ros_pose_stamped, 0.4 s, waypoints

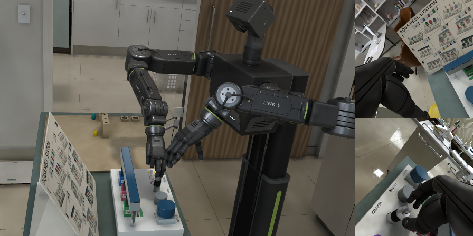R 421 117 115, 0 0 -100, 22 98 0, 24, tips 11 21 104, 20 57 106, 5 57 105, -8 36 48, -18 35 43. L 453 344 289, 0 0 -100, -100 0 0, 81, tips 13 10 103, 18 -89 104, 3 -90 105, -11 -90 102, -24 -88 86. Base. Camera 941 1240 836, -42 -82 -39, -91 41 11
right_pose: {position: {x: 0.4208, y: 0.1172, z: 0.1154}, orientation: {x: 0.111, y: 0.994, z: 0.000, w: 0.002}}
right_gripper: {position: 0.0237}
right_thumb: {thumb_x: 0.0111, thumb_y: 0.0206, thumb_z: 0.1043}
right_index: {index_x: 0.0203, index_y: 0.0572, index_z: 0.1056}
right_middle: {middle_x: 0.0047, middle_y: 0.0566, middle_z: 0.1052}
right_ring: {ring_x: -0.0084, ring_y: 0.0360, ring_z: 0.0476}
right_little: {little_x: -0.0183, little_y: 0.0349, little_z: 0.0435}
left_pose: {position: {x: 0.4534, y: 0.3442, z: 0.2895}, orientation: {x: 0.707, y: -0.707, z: 0.000, w: 0.001}}
left_gripper: {position: 0.0806}
left_thumb: {thumb_x: 0.0126, thumb_y: 0.0103, thumb_z: 0.1033}
left_index: {index_x: 0.0177, index_y: -0.0890, index_z: 0.1043}
left_middle: {middle_x: 0.0033, middle_y: -0.0895, middle_z: 0.1053}
left_ring: {ring_x: -0.0106, ring_y: -0.0901, ring_z: 0.1021}
left_little: {little_x: -0.0237, little_y: -0.0879, little_z: 0.0857}
base: {forward: 0.0000, left: 0.0000, turn_left: 0.000}

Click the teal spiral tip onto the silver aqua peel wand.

right_pose: {position: {x: 0.4251, y: 0.0568, z: 0.1482}, orientation: {x: 0.141, y: 0.990, z: 0.000, w: 0.003}}
right_gripper: {position: 0.0424}
right_thumb: {thumb_x: 0.0120, thumb_y: 0.0121, thumb_z: 0.1042}
right_index: {index_x: 0.0203, index_y: 0.0666, index_z: 0.1055}
right_middle: {middle_x: 0.0047, middle_y: 0.0662, middle_z: 0.1052}
right_ring: {ring_x: -0.0084, ring_y: 0.0342, ring_z: 0.0533}
right_little: {little_x: -0.0174, little_y: 0.0323, little_z: 0.0480}
left_pose: {position: {x: 0.4532, y: 0.3446, z: 0.2894}, orientation: {x: 0.707, y: -0.707, z: 0.000, w: 0.001}}
base: {forward: 0.0001, left: 0.0001, turn_left: 0.000}
